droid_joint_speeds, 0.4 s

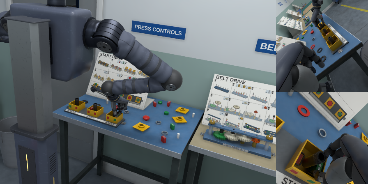R joints 42 49 -107 129 -9 -87 103, 316 -175 44, 3 -9 -100, 100 -7 4, 10, tips 15 30 124, 15 65 125, 7 45 62, -10 43 56, -22 42 51. L joints 31 72 -47 86 128 -81 -102, 398 359 171, -5 -26 -97, 16 95 -26, 19, tips 15 -23 125, 15 -70 125, 6 -43 74, -10 -41 66, -22 -39 59. Torso joints 790. Camera -843 -676 700, 88 30 -38, 36 -93 8

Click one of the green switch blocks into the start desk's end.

[-0.01, -0.01, 0.01, -0.07, 0.00, 0.05, 0.01, 1.00, 0.003, 0.025, -0.015, 0.005, -0.022, -0.015, 0.000, 0.000, 0.000, 0.000, 0.000, 0.000, 0.000, 0.000, 0.000, 0.01, -0.01, 0.00, -0.01, -0.01, -0.01, 0.01, 0.80, 0.000, 0.000, 0.000, 0.000, 0.000, 0.000, 0.000, 0.000, 0.000, 0.000, 0.000, 0.000, 0.000, 0.000, 0.000, -0.001]
